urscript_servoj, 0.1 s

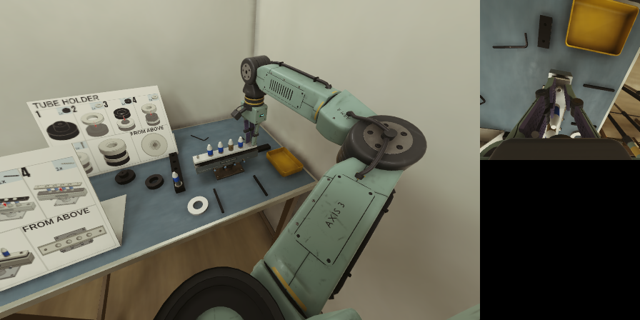R joints 70 112 -85 87 112 -96 92, 720 -212 123, 0 0 -100, -95 -31 0, 15. Torso joints 619. Base. Head -16 43. Camera 236 -23 493, 70 -20 -68, -28 -96 0
servoj([1.2197, 1.9634, -1.4784, 1.5194, 1.9590, -1.6781, 1.5979])
rq_move(223)
set_torso([0.619])
set_base([0.000, 0.000, 0.0000])
set_head([-0.2813, 0.7493])

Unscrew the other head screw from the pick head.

servoj([1.2206, 1.9605, -1.4769, 1.5245, 1.9581, -1.6779, 2.1343])
set_torso([0.620])
